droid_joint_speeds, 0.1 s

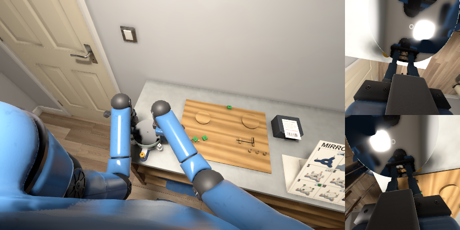R joints -48 31 69 -1 -101 -48, 442 176 103, 0 -3 -100, 99 10 0, 30. L joints 21 4 109 -1 -112 -106, 425 352 106, 0 2 -100, -100 -10 0, 30. Torso joints 798. Base. Camera 98 23 852, 53 17 -83, 31 -95 0

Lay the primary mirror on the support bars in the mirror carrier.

[-0.04, -0.01, 0.03, 0.00, -0.02, 0.04, 0.68, 0.01, -0.01, -0.01, 0.00, 0.01, -0.01, 0.68, 0.000, 0.000, 0.000, 0.00]
